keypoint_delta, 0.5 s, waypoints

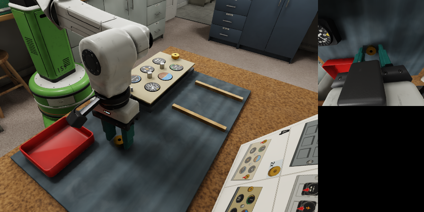R -83 390 321, 0 100 0, 88 0 -48, 43. Camera 421, 2 66 75, 100 -4 0

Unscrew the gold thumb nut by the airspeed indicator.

R531433585510500516487501486
